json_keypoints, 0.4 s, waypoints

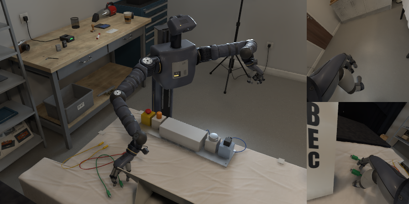R 633 -624 22, 31 -13 -94, 0 -99 13, 52, tips 9 22 127, 22 95 127, 6 83 125, -10 43 55, -22 42 50. L 444 359 218, 9 -16 -98, -32 -94 12, 16, tips 17 -25 107, 17 -69 108, 6 -43 74, -10 -40 66, -21 -39 59. Base. Camera 1505 -896 1081, -75 37 -55, 45 89 0
{"right": {"points": [595.8, -608.6, 135.1, 633.3, -588.2, 17.3, 633.2, -659.5, 26.9], "thumb": [8.8, 22.0, 126.8], "index": [21.7, 94.8, 126.7], "middle": [6.5, 83.1, 125.3], "ring": [-10.0, 42.8, 55.3], "little": [-22.2, 42.1, 50.3]}, "left": {"points": [433.2, 378.6, 335.7, 438.6, 342.2, 220.0, 450.1, 375.9, 215.5], "thumb": [16.6, -25.3, 106.8], "index": [17.1, -69.0, 107.7], "middle": [6.0, -43.5, 73.9], "ring": [-9.8, -40.1, 66.0], "little": [-21.5, -39.4, 59.2]}, "base": [0.0, 0.0, 0.000]}

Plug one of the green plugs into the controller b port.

{"right": {"points": [590.4, -607.4, 154.0, 627.5, -589.2, 36.0, 626.8, -658.7, 46.0], "thumb": [8.1, 21.8, 126.7], "index": [21.7, 90.8, 126.8], "middle": [6.5, 83.6, 124.8], "ring": [-10.1, 42.8, 55.1], "little": [-21.6, 41.6, 50.8]}, "left": {"points": [433.6, 378.0, 335.7, 439.1, 341.5, 220.1, 450.7, 375.4, 215.6], "index": [16.9, -69.6, 107.5], "middle": [5.7, -43.6, 73.9], "ring": [-9.8, -40.1, 65.8], "little": [-21.3, -39.4, 59.2]}}
